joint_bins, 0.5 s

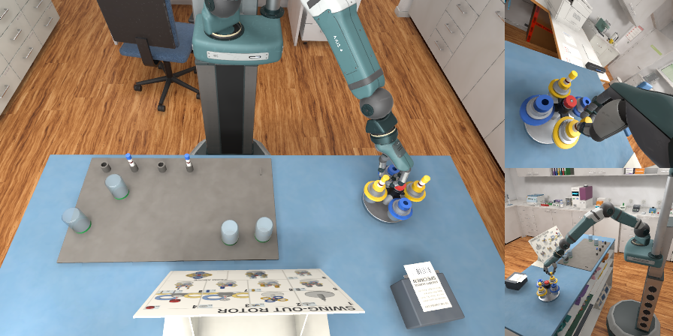R joints -41 52 77 11 -2, 586 475 156, 4 0 -100, 73 68 4, 9, tips 16 34 124, 22 56 125, 4 60 125. Torso joints 748. Base. Camera 1039 51 862, -56 5 -83, 2 100 4

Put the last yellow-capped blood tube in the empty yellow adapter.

128 128 128 128 128 51 128 116 130 129 137 129 128 136 129 128 128 128 128
